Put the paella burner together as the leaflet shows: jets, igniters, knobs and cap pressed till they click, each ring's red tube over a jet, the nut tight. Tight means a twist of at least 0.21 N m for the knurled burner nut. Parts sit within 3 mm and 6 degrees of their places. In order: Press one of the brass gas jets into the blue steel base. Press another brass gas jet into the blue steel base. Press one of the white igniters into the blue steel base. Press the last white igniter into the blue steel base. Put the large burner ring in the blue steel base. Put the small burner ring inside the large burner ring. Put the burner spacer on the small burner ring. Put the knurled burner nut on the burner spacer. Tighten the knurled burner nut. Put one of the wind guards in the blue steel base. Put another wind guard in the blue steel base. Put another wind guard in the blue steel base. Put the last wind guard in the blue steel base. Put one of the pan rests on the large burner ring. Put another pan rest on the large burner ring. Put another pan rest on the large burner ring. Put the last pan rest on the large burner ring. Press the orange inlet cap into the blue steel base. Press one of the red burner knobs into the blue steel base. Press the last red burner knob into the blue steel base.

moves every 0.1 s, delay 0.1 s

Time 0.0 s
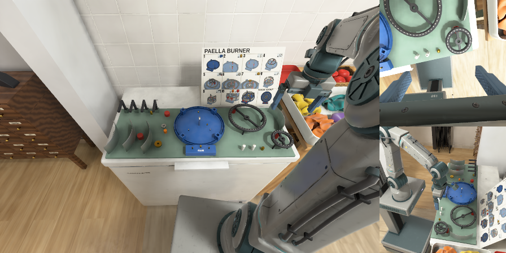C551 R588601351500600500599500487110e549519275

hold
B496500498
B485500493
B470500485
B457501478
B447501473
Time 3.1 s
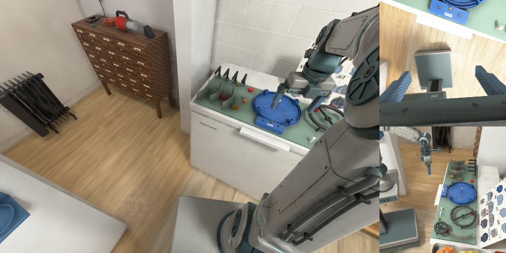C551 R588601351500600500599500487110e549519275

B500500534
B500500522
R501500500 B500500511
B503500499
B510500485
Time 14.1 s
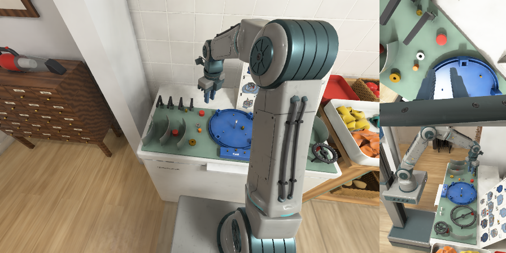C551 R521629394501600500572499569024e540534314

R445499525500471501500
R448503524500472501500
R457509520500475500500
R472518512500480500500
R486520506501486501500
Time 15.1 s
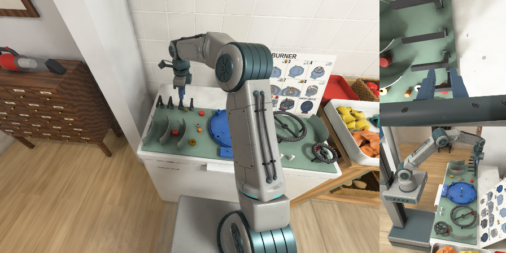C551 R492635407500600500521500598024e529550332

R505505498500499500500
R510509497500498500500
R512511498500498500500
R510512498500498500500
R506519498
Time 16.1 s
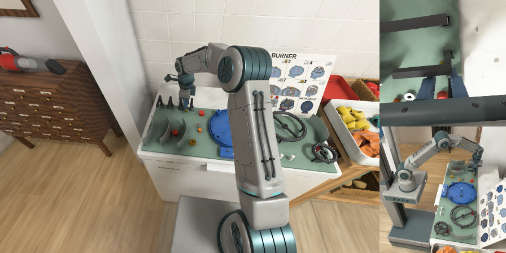C551 R497654406500600500518500598024e531554336

R500519500
R500510500
R500504500
hold
hold
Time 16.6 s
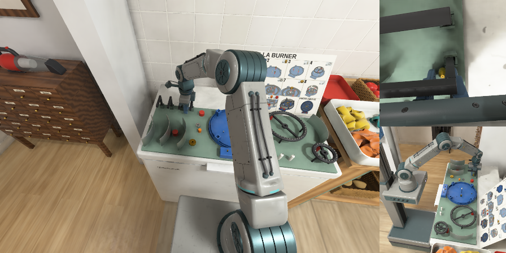C551 R497659406500600500518500598024e530557337

R500499500500500500476
hold
hold
hold
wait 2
R500482500
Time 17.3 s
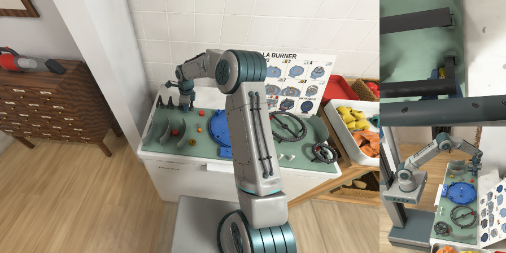C551 R497659406500600500518500598013e530557337

R500463500
R501449500
R504445499500503500500
R518453497500514500500
R536467494500525500500
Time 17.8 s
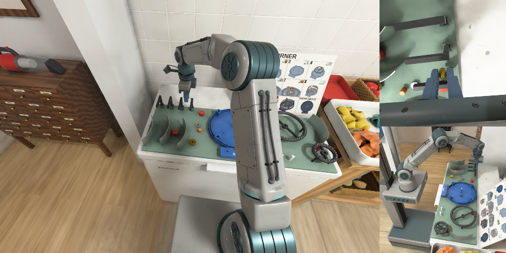C551 R498637406500600501522499598013e532549331

R550487492499530500500
R557502491499531500500
R558512490500531500500
R558514490500531500500
R559515490500531500500
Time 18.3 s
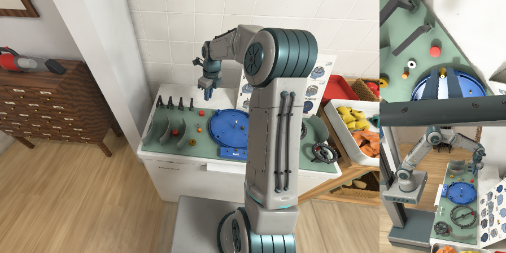C551 R526635401500600501571500571013e540540322

R558516490500530500500
R555518491500529500500
R549521492500528500500
R534523494500523500500
R520522496500516499500
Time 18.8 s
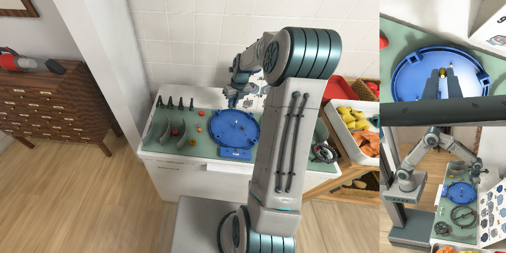C551 R555645396500600501597500523013e549539321

R508514498500509499500
hold
R500500500
hold
hold
R500502500
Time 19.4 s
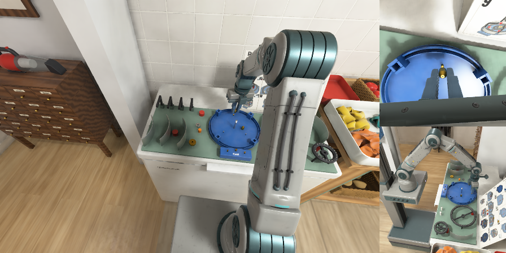C551 R558650395500600501599500512013e550541323

R500505500
R500506500
R500505500
R500505501
R500506501
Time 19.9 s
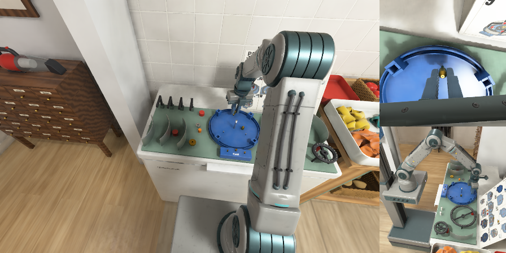C551 R558652395500600500599500512013e550542324

R500506500
R500505499
R500505500
R500506500
R500506500
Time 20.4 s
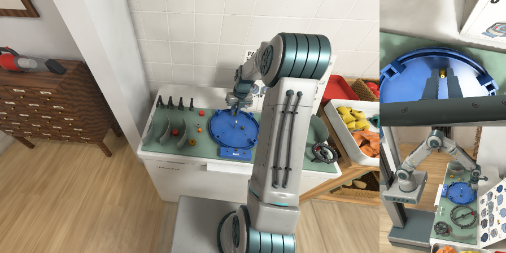C551 R558656396500600500599500512013e550543326

R500504500
hold
hold
R500500500
hold
hold
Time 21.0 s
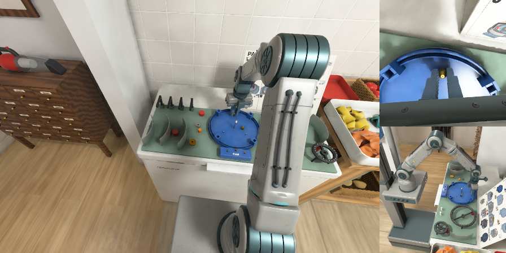C551 R558656396500600501599500512013e550543326

hold
R500500500500500500515
R500500500500500500510
hold
hold
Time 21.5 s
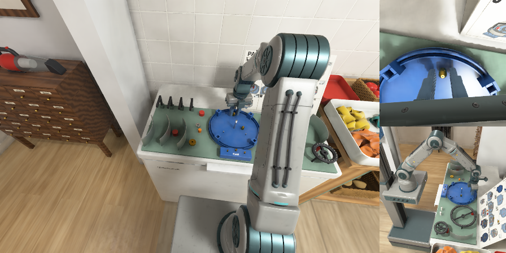C551 R558656396500600501599500512023e550543326

R501494499
R504478496
R512468486500500500503
R526473468
R537484454
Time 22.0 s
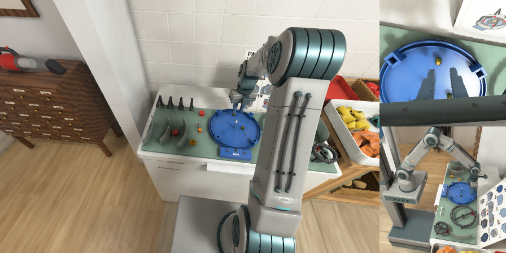C551 R562646391500600501599499512026e551539321

R542492449
R542496449
R542498449
R542498449
R543498449
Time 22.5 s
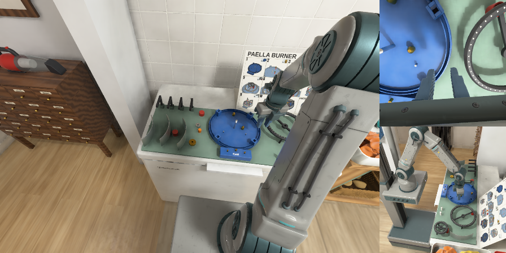C551 R587643361500600501599500512026e558527299

R543498449
R541498450
R536501455499500500500
R528507466
R518510480
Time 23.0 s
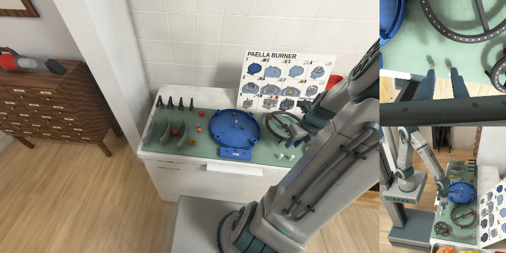C551 R606643338500600501599500512026e562524289

R508506491
hold
hold
hold
R501508500
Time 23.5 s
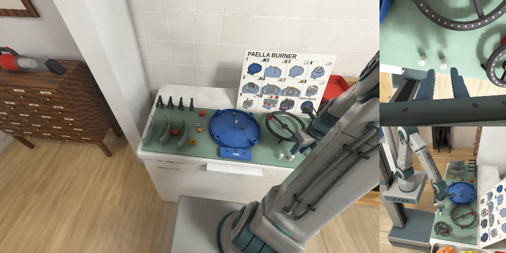C551 R609645334500600500599500512026e565525289

R501516500
R501524500
R500526500
R500520500
R500510500
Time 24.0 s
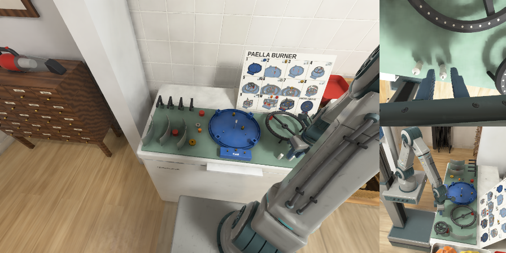C551 R609656334500600500599500512026e569528294

R500503499
R500501499
hold
R500500500500500500474
hold
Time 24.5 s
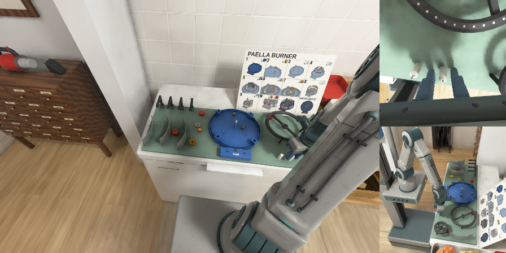C551 R609657334500600500599500512025e571529296

hold
hold
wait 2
R500480500
R498461502
R486456509
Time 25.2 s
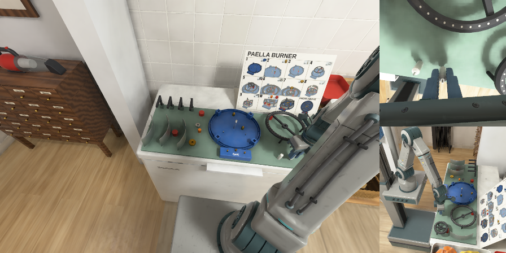C551 R609649334500600500599500512012e566526291

R473465519
R461480530
R451494536
R447501539
R447502539
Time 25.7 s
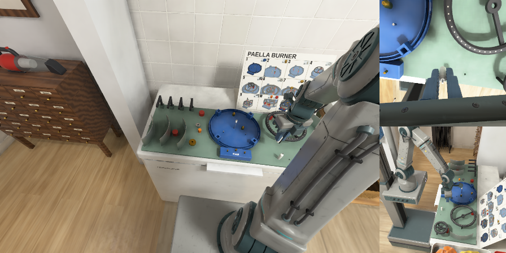C551 R587639350501600500599499512012e556523290

R448502537
R452505534
R469516522
R487524510
R497518502
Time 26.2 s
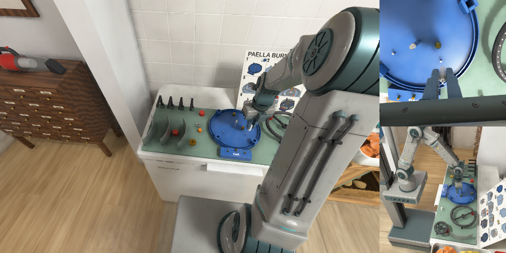C551 R568644364501600500599499512012e553526299

hold
hold
R501500500
hold
R500502500
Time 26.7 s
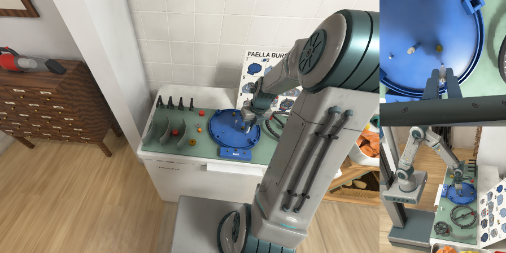C551 R567647365500600500599500512012e553528302

R499504500501500500500
R499506500
R500506500
R500506500
R500505500
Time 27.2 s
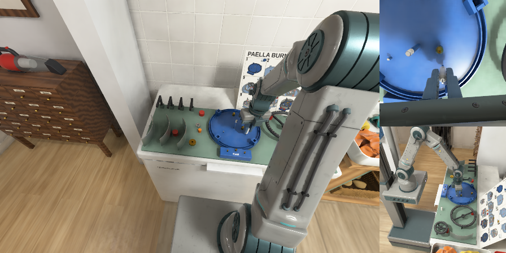C551 R567650365500600501599500512012e553528304

R500505500
R500506500
R500506500
R500506500
R500505500
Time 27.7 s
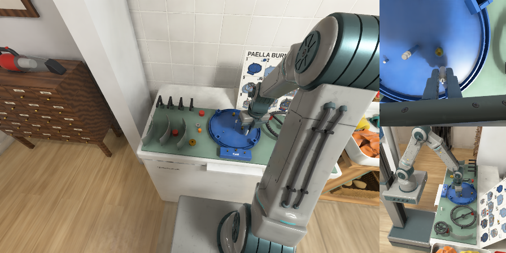C551 R567653365500600501599500512012e554530306

R500504500
R500504500501500500500
hold
hold
R500500500
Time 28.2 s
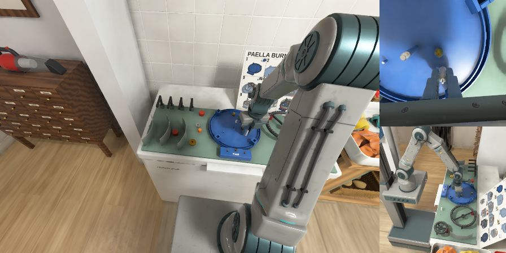C551 R567654365500600501599500512012e554530306

hold
hold
hold
R500500500500500500514
R500500500500500500510
hold
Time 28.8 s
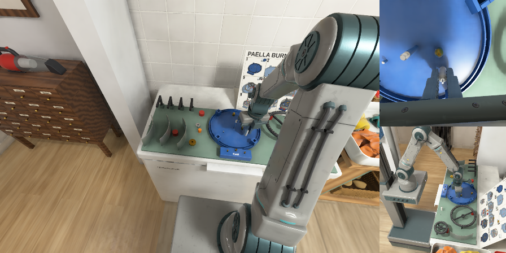C551 R567654365500600501599500512025e554530306

hold
R500496500
R500481500
R503467497500500500504
R515466485
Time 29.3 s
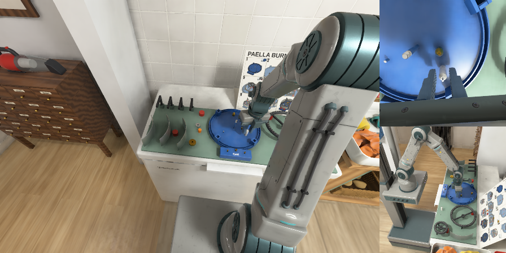C551 R567648364500600501599500512022e553527301

R529475473
R539489464
R544501460499500500500
R544507459
R541509461
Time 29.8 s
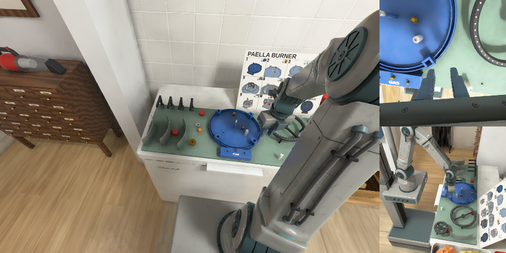C551 R585641348500600501599500512026e556523288

R532510469
R521511480
R511508490
hold
hold
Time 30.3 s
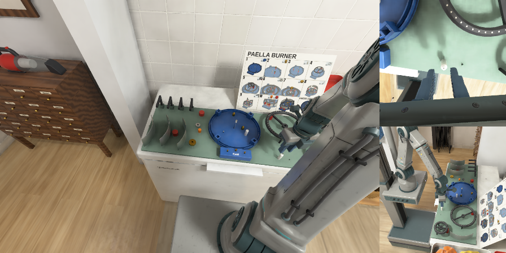C551 R598645335500600501599500512026e560523287

hold
hold
R500501500
R500507500
R501515500
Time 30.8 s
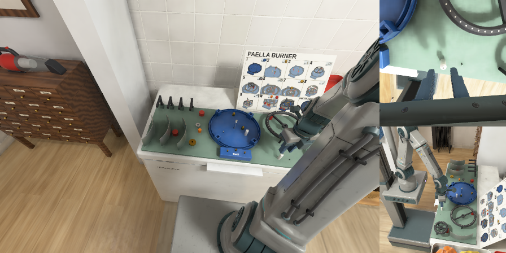C551 R598646336500600501599500512026e560523288

R501523500
R500526500
R500520500
R500511500
hold
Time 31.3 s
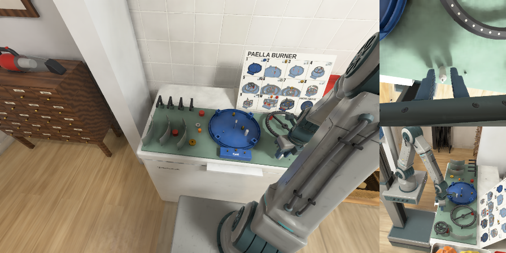C551 R598657335500600500599500512026e565527294

hold
hold
R500500500500500500474
hold
hold
hold
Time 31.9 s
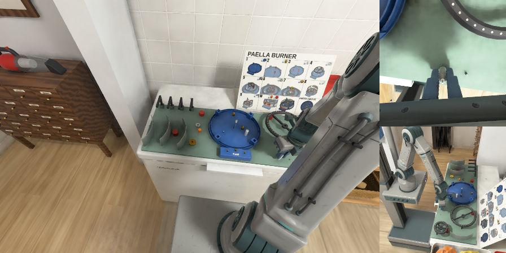C551 R598657336500600500599500512012e566527295

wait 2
R500482500
R497464502
R483460509
R467467518
R456479526
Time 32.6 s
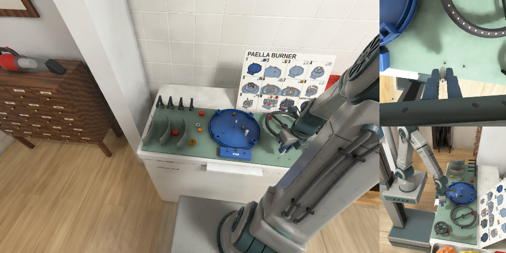C551 R595645337500600501599500512012e559523288

R450490529
R447496531
R447497531
R447499531
R447502530
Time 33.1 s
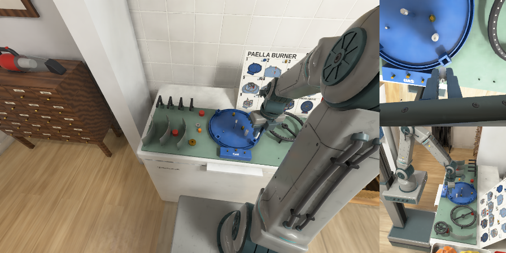C551 R566639355501600500599499512012e549523291

R449507529
R454512526
R468518519
R482520511
R493513504
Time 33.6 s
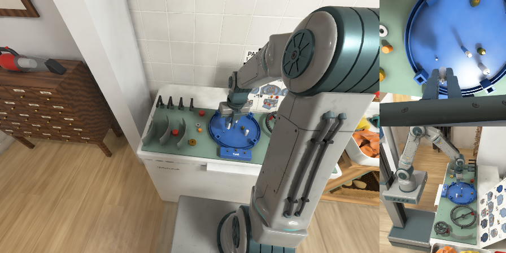C551 R544644367500600500599500512012e545526301

R498505501
hold
hold
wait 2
R500501500
R500503500
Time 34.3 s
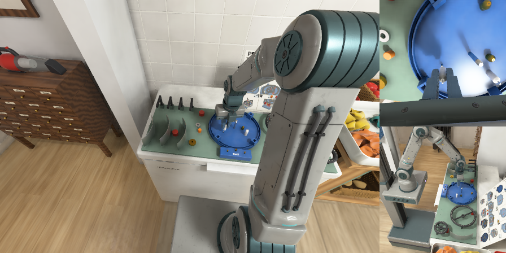C551 R542647368500600501599500512012e545528304

R500505500
R499506500
R499505500
R500505500
R500506500
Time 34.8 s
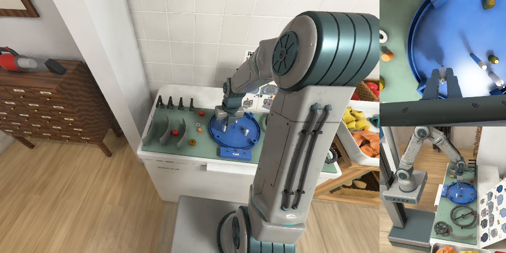C551 R541650368500600500599500512012e545529306

R500506500
R500506500
R500505500
R500505501
R500505501
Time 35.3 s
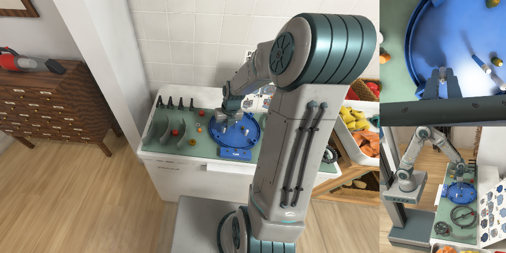C551 R541653368500600500599500512012e545530308

R500505500
hold
hold
R500500501
hold
hold
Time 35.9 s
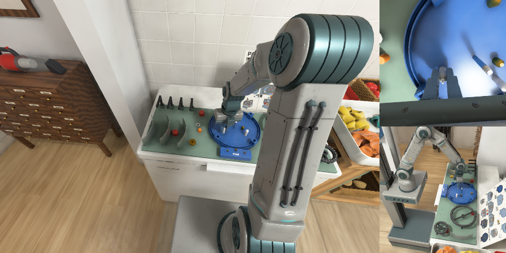C551 R541654369500600500599500512012e545530309

hold
R500500500
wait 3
R500500500500500500514
R500500500500500500510
hold
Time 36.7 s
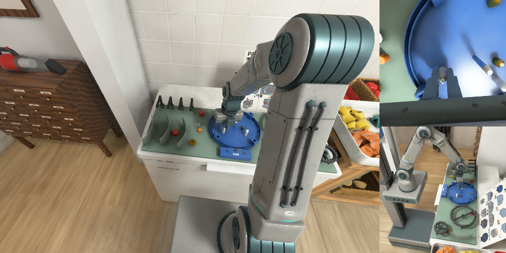C551 R541654368500600501599500512024e545530308

hold
hold
R500487500
R501469501500499500517
R514459502500496500500
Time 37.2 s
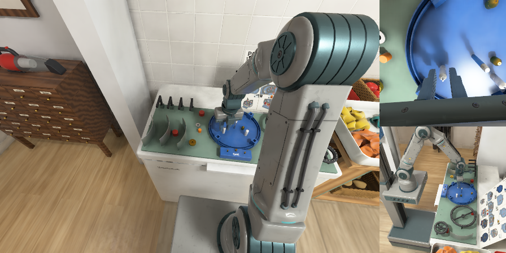C551 R541647369500600501599500513029e545528304

R531460503500494500500
R549473505500493500500
R560489505499492500500
R566502506499491500500
R567507506500491500500
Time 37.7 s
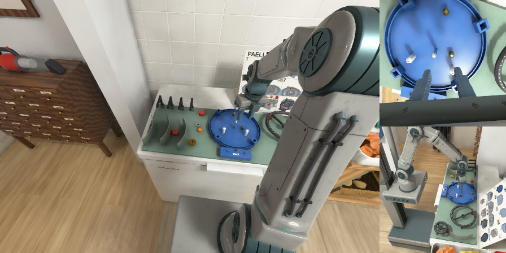C551 R568636371500600500596500526039e553527300

R567508505500492500500
R567509506500492499500
R566509507500492499500
R564509506500492500500
R554508504501493500500
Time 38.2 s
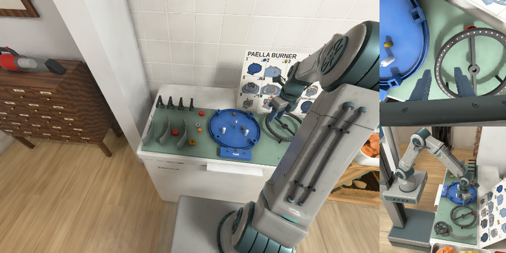C551 R600640373500600500592501540039e566533306

R542506503501495499500
R524503502500497499500
R509501501
hold
hold
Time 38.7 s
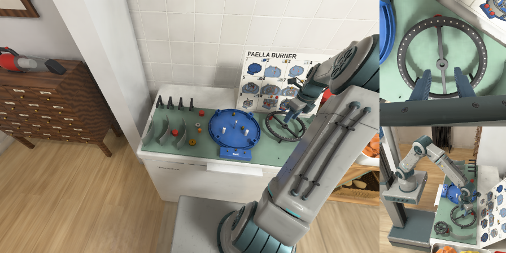C551 R616642374500600500589500546039e576539310

hold
hold
R500509500
R500520499
R500527499
R499527500
